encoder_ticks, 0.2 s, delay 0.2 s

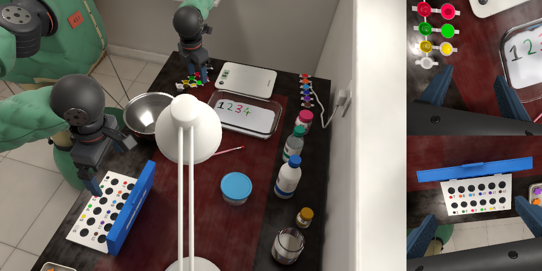R joints 63 93 -45 113 -82 106 -158, 547 -647 234, 0 0 -100, 0 -100 0, 110. L joints 95 15 -90 109 88 -93 145, 635 -149 117, 11 5 -99, 77 -63 5, 59. Torso joints 481. Camera 839 -979 804, -14 63 -76, 98 21 -1
2765,3106,1539,3333,1119,3254,246,110,3129,2217,1027,3285,3053,987,3695,59,481

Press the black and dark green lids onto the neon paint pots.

2750,3107,1551,3331,1119,3252,244,110,3104,2327,1053,3394,3109,1000,3785,63,480
